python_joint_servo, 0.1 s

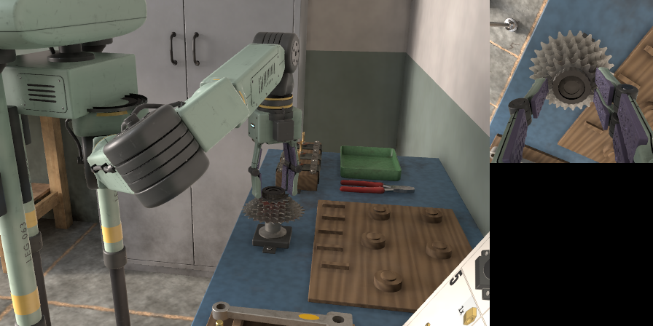R joints 53 105 -60 134 -58 100 -43, 502 96 105, 0 0 -100, 76 65 0, 54. Torso joints 572. Base. Camera 733 -738 459, -31 89 -34, 95 32 0
arm.servo_j([0.919, 1.833, -1.052, 2.334, -1.019, 1.741, -0.747])
arm.gripper.move(0.054)
torso.move(0.572)
base.move(0.000, 0.000, 0.000)

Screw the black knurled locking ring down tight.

arm.servo_j([0.910, 1.817, -1.045, 2.335, -1.024, 1.756, -1.201])
